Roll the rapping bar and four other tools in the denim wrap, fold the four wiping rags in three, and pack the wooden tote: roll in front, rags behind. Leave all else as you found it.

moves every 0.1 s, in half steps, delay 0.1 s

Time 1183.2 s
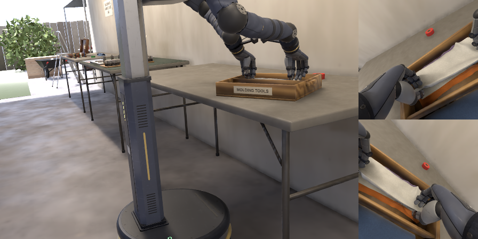C515 R611561609499600507565496576015t515532625i521562625m504562625r487563622l473564610e540498534 L574561642507600500435504424014t515467624i521438625m504438625r487438621l473438609e534481694

R498498498l500502500 L498496498498500502500i500497500m500498500
R498498498498500502500t500497500i500503500m500503500r500503500l500503500 L496496498496500502500t500504500i500496500m500496500r500496500l500496500
R498496496496500502500t500497500i500503500m500503500r500503500l500503500 L498496498l500497500
R498494496t500497500i500503500m500503500r500503500l500503500 L498494496498500502500t500504500i500496500m500496500r500496500l500496500
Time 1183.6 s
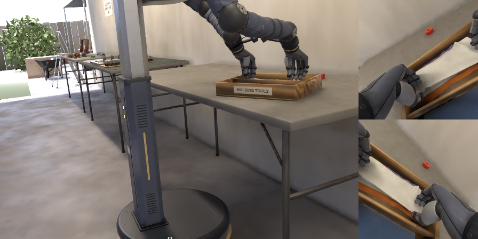C515 R610560608497600505565498576021t515529625i521565625m504565625r487566622l473568610e540498534 L573560642505600498435501424022t515471624i521434625m504435625r487434621l472432609e534481694

R498492496t500496500i500504500m500503500r500503500l500503500 L496490496t500503500m500497500l500497500
R498490496500500502500m500503500r500503500l500503500 L496488496t501504500i500496500m500496500r500496500l500496500
R500482496t500496500i500503500m500503500r500503500l500503500 L496482496
R500474498i500503500m500503500r500503500l500503500 L496476498t500503500m500498500l500497500
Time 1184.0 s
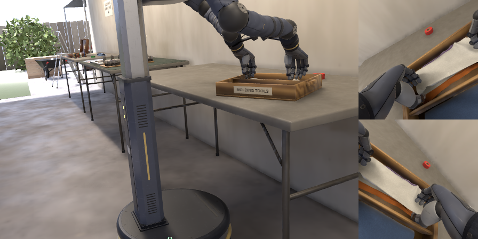C515 R610559607496600503565500576030t515525625i521569625m504569625r487570622l473572610e540497533 L573559641504600497435500424030t515476624i521430625m504430625r487430621l473428609e534480695

R502466502 L498466500m500499500l500499500
R504456506t500498500i500502500m500502500r500502500l500502500 L502458504t500502500i500498500m500498500r500499500l500498500e511478513
R509446507 L504446506l500499500e515472517
R511440507t500498500i500502500m500502500r500502500l500502500 L505438510t500502500m500498500r500498500l500498500e514470521
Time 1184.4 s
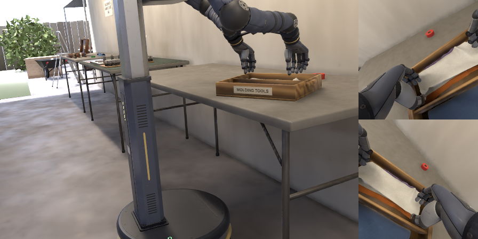C515 R610552608496600504565500576035t515522625i521572625m504572625r487573622l473574610e541496531 L572552641504600497435500424035t515478624i521428625m504428625r487427621l473425609e536477697

R511436509 L507436512e512470523
R511438509t501498500 L507438512i500499500e512470521
R509454507 L505454510
R508470503 L502470506
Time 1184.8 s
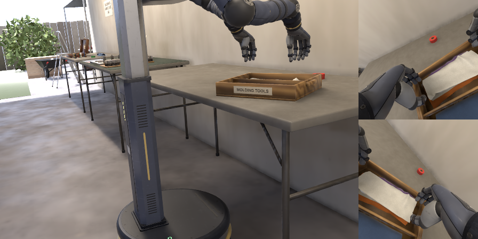C515 R613539609496600504565500576039t515520625i521574625m504574625r487575622l473576610e545493531 L574538643504600497435500424039t515480624i521426625m504426625r487426622l473423609e538471702

R504486502
R502496500 L502496500
hold
hold
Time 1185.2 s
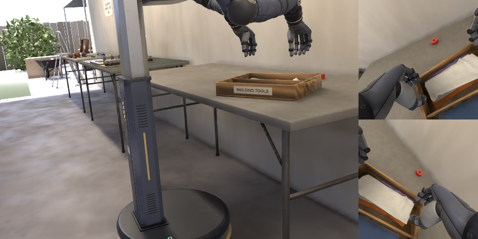C515 R614535610496600503565500576040t515519625i521574625m504574625r487575622l473576610e547492531 L574534644504600497435500424039t515480624i521426625m504426625r487426622l473423609e539469703

R500496498t500498500i500502500m500503500r500503500l500503500 L496498500t500503500i500498500m500497500r500497500l500497500
R500492496t500496500i500504500m500504500r500504500l500504500 L494494500t500505500i500496500m500495500r500495500l500495500
R499484492t500492500i500508500m500509500r500508500l500509500 L492486501t500509500i500492500m500492500r500491500l500492500
R499478490t500497500i500503500m500503500r500503500l500503500 L490480501t500504500i500496500m500497500r500497500l500497500
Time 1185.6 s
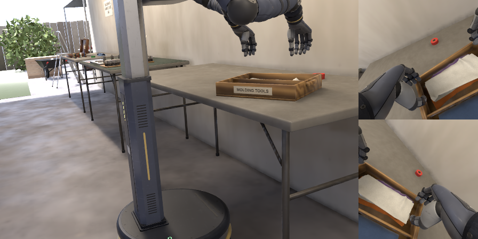C515 R614534609496600503565500576044t515518625i521576625m504576625r487577622l473579610e547492530 L573534644504600497435500424044t515482624i521424625m504423625r487423622l473421609e539469703

R499474488t500491500i500509500m500509500r500509500l500509499 L486476501t500510500i500490500m500491500r500491500l500491500
R501474488t500497500i500503500m500502500r500503500l500502500 L484474499t500503500i500497500m500497500r500497500l500497500
R501474488t500489500i500510500m500510500r500510500l500509498 L484474499t500510500i500490500m500490500r500490500l500495499
R501476492t500497500i500503500m500503500r500502500l500502500 L486476501t500502500i500498500m500498500r500498500
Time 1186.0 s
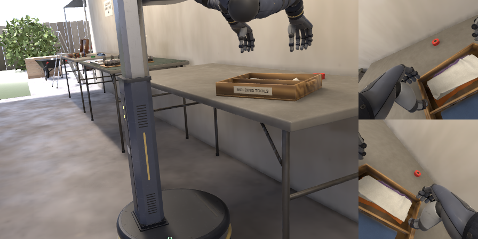C515 R614529607496600503565500576060t515510625i521585625m504585626r487585622l473588609e548490528 L571529644504600497435500424062t515492624i521415625m504415625r487414622l472411609e539468704

R501482492t500490500i499510500m500510500r500510500l500507498 L490482501t500510500i500490500m500490500r500490500l499490497
R500490494t500489500i499510500m500511500r500511500l500508497 L494490500t500511500i500491500m500490500r500490500l500490497e504490502
R500496498i500509500 Li500491500
Ll499493497
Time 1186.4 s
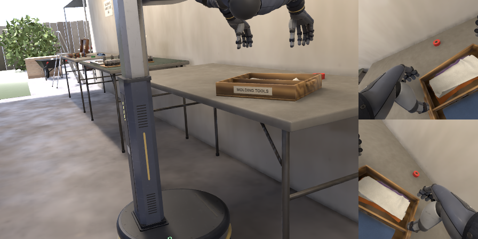C515 R614525605496600503565500576081t515499625i521595626m504595626r487595622l473595607e548488526 L569525644504600497435500424081t515501624i521405626m504405626r487405622l473407608e539467705

Ri500501500
hold
hold
B493500500
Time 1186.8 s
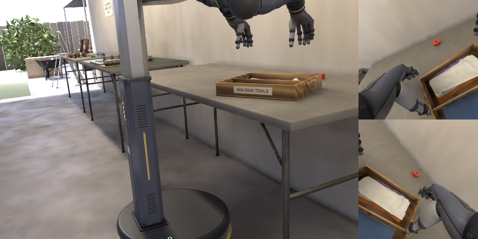C515 R614525605496600503565500576090t515494625i521599626m504600626r487600622l473599605e548488526 L569525644504600497435500424090t515506624i521401625m504401626r487401622l472400605e540467705

B482500500
B468500500
R490494497500500498500 B457500500
B447500500
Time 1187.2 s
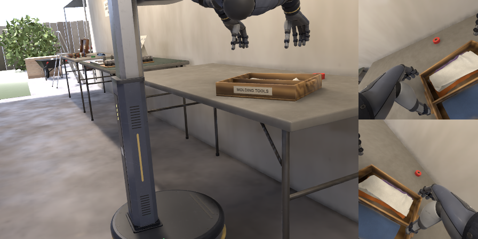C515 R606526602496600503565500576090t515494625i521599626m504600626r487600622l473599605e542488524 L561526641503600497435500424090t515506624i521401625m504401626r487401622l472400605e533467702

B441500500
B436500500
R500500500 B435500500
B438500500
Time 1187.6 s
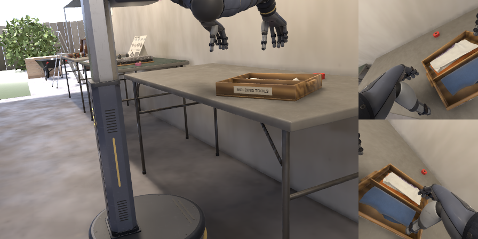C515 R581525593496600503565500576090t515494625i521599626m504600626r487600622l473599605e519488516 L536525632504600497435500424090t515506624i521401625m504401626r487401622l472400605e510467694

B443500500
B450500500
B460500500
B472500500
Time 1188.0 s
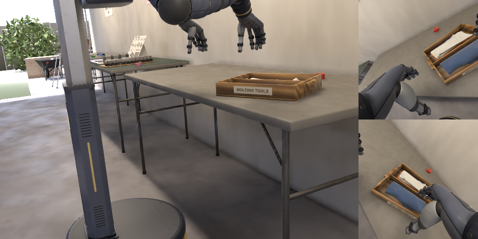C515 R559524585497600503565499576090t515494625i521599626m504600626r487600622l473599605e496488507 L513525624504600497435501424090t515506624i521401625m504401626r487401622l472400605e487467686

B486500500
hold
hold
hold
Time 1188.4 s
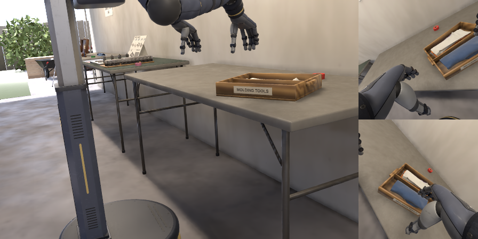C515 R554525583497600503565500576090t515494625i521599626m504600626r487600622l473599605e489488504 L509525622504600497435500424090t515506624i521401625m504401626r487401622l472400605e480467683

hold
hold
hold
hold
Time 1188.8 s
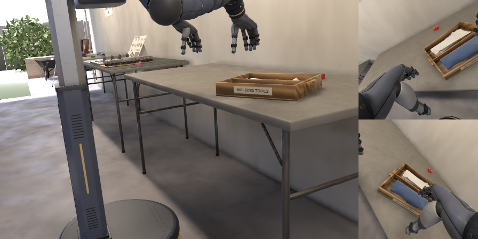C515 R554525583497600503565500576090t515494625i521599626m504600626r487600622l473599605e489488505 L509525622504600497435500424090t515506624i521401625m504401626r487401622l472400605e480467683

hold
hold
hold
hold
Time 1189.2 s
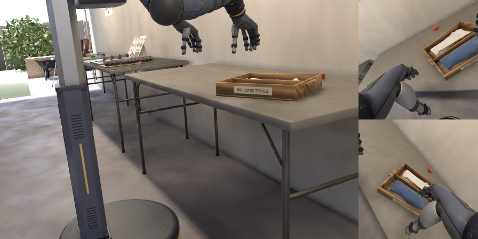C515 R555525584496600503565500576090t515494625i521599626m504600626r487600622l473599605e489488505 L509525622504600497435500424090t515506624i521401625m504401626r487401622l472400605e480467683

hold
hold
hold
hold
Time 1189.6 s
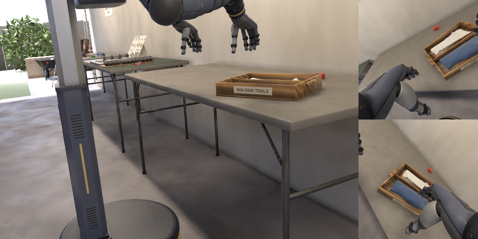C515 R554525584496600503565500576090t515494625i521599626m504600626r487600622l473599605e489488505 L509525622504600497435500424090t515506624i521401625m504401626r487401622l472400605e480467683

hold
hold
hold
hold
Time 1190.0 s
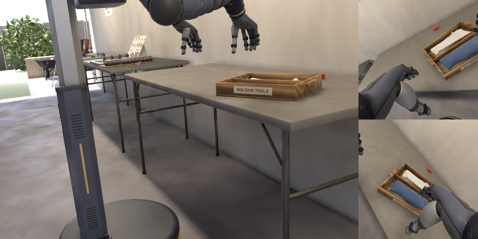C515 R554525584496600503565500576090t515494625i521599626m504600626r487600622l473599605e489488505 L509525622504600497435500424090t515506624i521401625m504401626r487401622l472400605e480467683

done
